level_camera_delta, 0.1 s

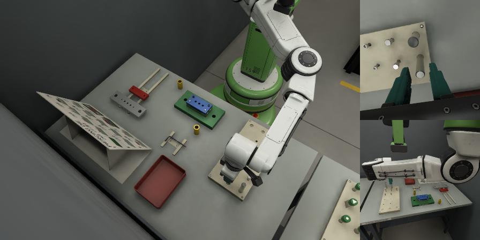R 131 885 309, 0 100 0, -61 0 -79, 34. Base. Camera 993, -5 85 53, 100 6 0

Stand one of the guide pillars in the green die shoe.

R500513500500500500500 B500500500
